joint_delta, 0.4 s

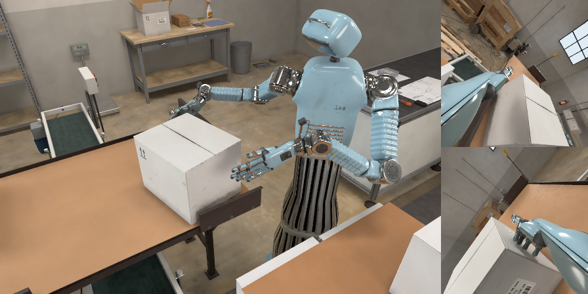R joints -49 24 73 81 123 -68 20, 37 -639 248, 84 54 -9, 48 -81 -33, 0, tips 66 133 67, 24 124 112, 5 132 120, -14 123 114, -34 103 97. L joints 38 12 -47 116 51 -53 95, 315 -266 332, -65 -76 -9, -73 58 36, 54, tips 57 -140 61, 29 -204 87, 5 -218 92, -20 -206 88, -45 -177 74. Torso joints 658. Camera 1292 -108 997, -80 -23 -55, -25 97 -3

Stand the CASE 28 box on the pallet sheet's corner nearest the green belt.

R500515505463515467483500t501501500i500500500m500496500r501496500l501503501 L469499429471495626504499i500500500m500500500r500501499l500500499
